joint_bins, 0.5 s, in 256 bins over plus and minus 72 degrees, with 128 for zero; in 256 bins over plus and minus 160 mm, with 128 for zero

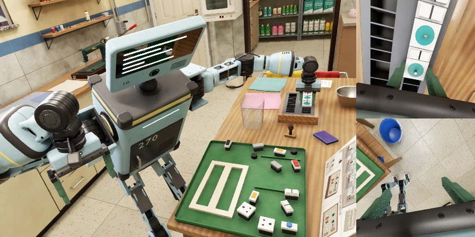R joints 163 68 -95 112 -60 116 -130, 380 -361 337, 0 0 -100, 0 -100 0, 110. L joints 115 92 -92 58 94 -84 -97, 325 782 59, 0 1 -100, 89 46 1, 44. Torso joints 367. Base. Camera 947 -443 757, -73 49 -48, 62 77 -16

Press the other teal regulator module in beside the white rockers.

128 129 128 128 128 128 128 255 129 129 130 130 127 126 129 134 128 128 128 128
